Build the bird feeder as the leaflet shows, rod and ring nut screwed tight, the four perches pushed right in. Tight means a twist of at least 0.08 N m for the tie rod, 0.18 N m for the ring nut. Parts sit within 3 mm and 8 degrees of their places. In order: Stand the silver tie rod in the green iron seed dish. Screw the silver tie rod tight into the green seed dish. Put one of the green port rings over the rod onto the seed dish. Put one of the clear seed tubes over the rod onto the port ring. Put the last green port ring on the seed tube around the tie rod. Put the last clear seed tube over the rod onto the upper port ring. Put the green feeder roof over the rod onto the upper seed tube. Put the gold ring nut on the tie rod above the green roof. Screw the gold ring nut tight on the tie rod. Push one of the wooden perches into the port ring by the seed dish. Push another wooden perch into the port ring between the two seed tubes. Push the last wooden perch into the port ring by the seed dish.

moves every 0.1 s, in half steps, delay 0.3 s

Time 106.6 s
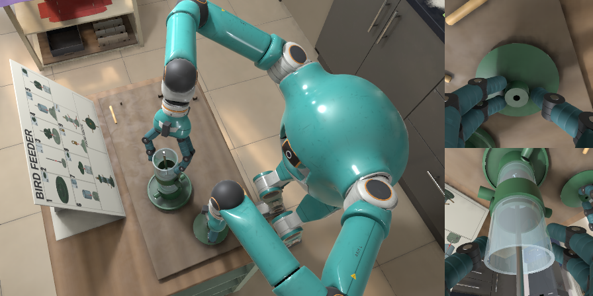C562 R479706349484588456594499465056t500462645i512536647m488535647e492674447 L510743319490599501490500400022t500520646i512481647m488481647e565686262

Lt500496499i500501499m500503499
Lt500491498i500502499m500506499
hold
Li500504498m500507498
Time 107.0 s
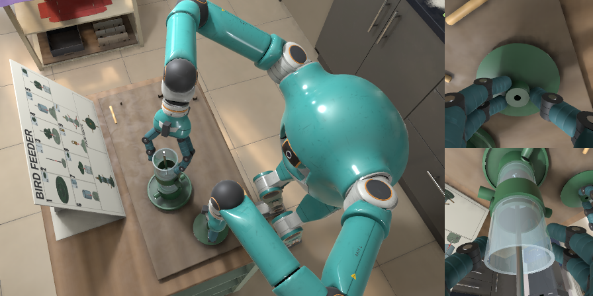C562 R479706349484588456594499465056t500462645i512536647m488535647e492674447 L510743319490599501490500400020t500520646i512485647m488481646e565686262

Lt500493497i500505498
hold
hold
Lt500493498
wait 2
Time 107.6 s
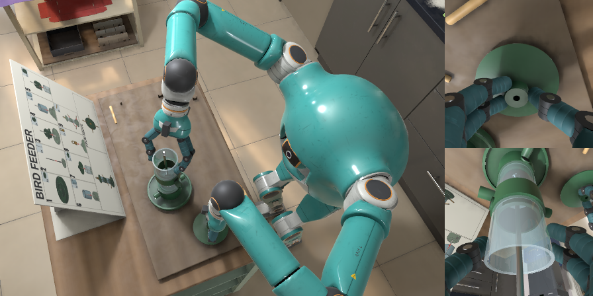C562 R479706349484588456594499465056t500462645i512536647m488535647e492674447 L510743319490599501490500400017t500517646i512485646m488481647e565686262

L500498500
L500494500
L500490500
L500486500
L500474500
L500460500
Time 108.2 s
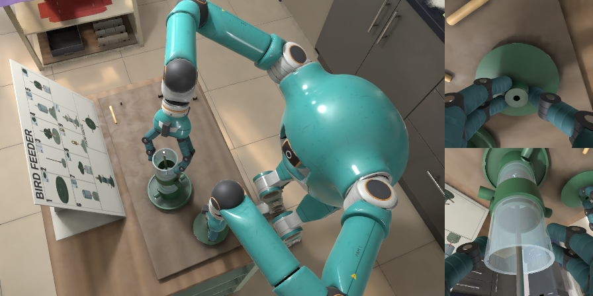C562 R479706349484588456594499465056t500462645i512536647m488535647e492674447 L510742319490599501490500400017t500517646i512485646m488481647e565686262

L498456500t500492497m500509497
L498460500t500491497i500505498
L500476502t500490496i500506498m500510497
L500492500
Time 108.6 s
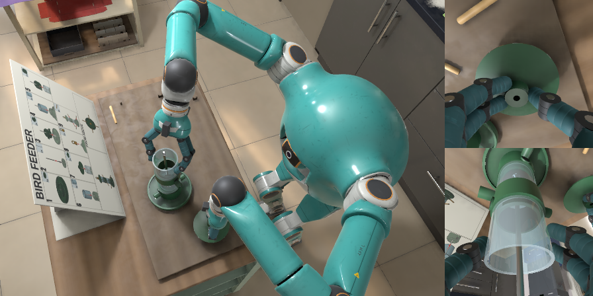C562 R479706349484588456594499465056t500462645i512536647m488535647e492674447 L510736319490599501490500400017t500517646i512485646m488481647e565684263

hold
hold
R502502500t500508499i500493499m500494499 Lt500489496i500507498m500512496
Rt500503500i500498500m500498500 Lt500486494i500509497m500514495
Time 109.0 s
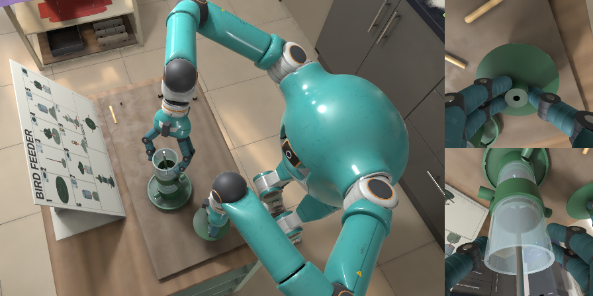C562 R479706349484588456594499465056t500462645i512536647m488535647e492674447 L510731319490599501490500400017t500517645i512485646m488482647e566682264

R504502499t500499500i500501500m500501500 Lt500485494i500510497
R506502499t500498500i500502500m500502500 L500496502m500514495
Rt500497500i500504500m500504500 L500478510
Rt500496500i500505500m500505500 L500454520e493472518
R503490504t500488500i500512500m500512500 L501426535500500502500
R506478511t500488500i500512500m500513500 L502404542
